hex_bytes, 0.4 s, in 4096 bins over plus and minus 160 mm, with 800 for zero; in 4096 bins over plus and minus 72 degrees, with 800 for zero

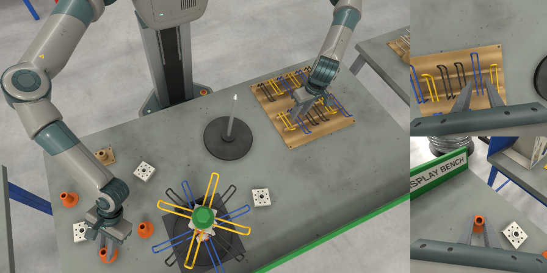R -302 899 68, -25 84 -48, -89 0 46, 24. L 388 893 587, 0 100 0, -92 0 -40, 38. Base. Camera 944, 1 88 47, 100 -1 0

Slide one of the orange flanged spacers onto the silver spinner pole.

6BB79137284380078AFFC800800800800800800B48800800800
